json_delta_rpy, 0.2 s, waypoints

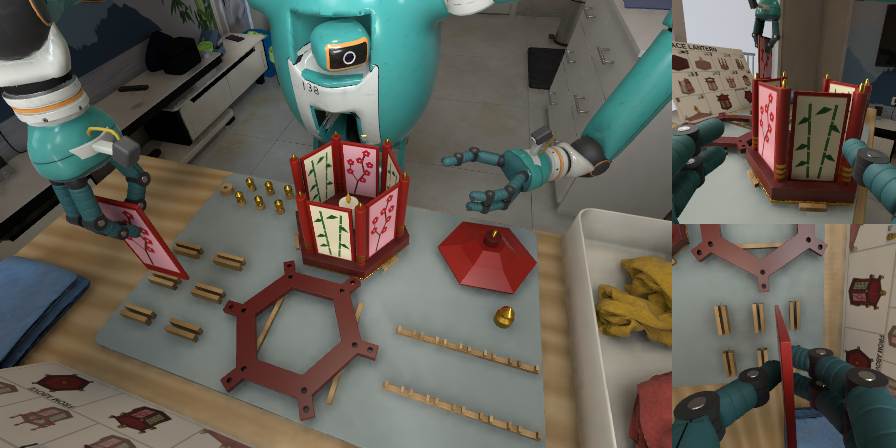R 613 -101 1037, 7 0 -100, 100 0 7, 0, tips 0 -8 145, 12 8 146, -12 8 146. L 302 296 935, 50 -86 0, -86 -50 0, 89, tips 0 54 145, 12 -53 146, -12 -53 147. Base. Camera 796 265 1340, -62 -27 -74, -33 94 -7

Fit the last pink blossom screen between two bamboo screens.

{"right": {"position": {"x": -21.3, "y": 6.5, "z": 33.0}, "rotation": {"roll": -0.2, "pitch": 0.5, "yaw": -3.5}, "thumb": {"thumb_x": 0.0, "thumb_y": 25.4, "thumb_z": -15.4}, "index": {"index_x": 0.0, "index_y": -21.1, "index_z": -10.7}, "middle": {"middle_x": 0.0, "middle_y": -18.8, "middle_z": -9.5}}, "left": {"position": {"x": 0.1, "y": 0.0, "z": 0.0}, "thumb": {"thumb_x": 0.0, "thumb_y": 0.3, "thumb_z": 0.0}, "index": {"index_x": 0.0, "index_y": -0.5, "index_z": -0.2}, "middle": {"middle_x": 0.0, "middle_y": -0.5, "middle_z": -0.2}}, "base": {"forward": 0.1, "left": 0.0, "turn_left": 0.0}}
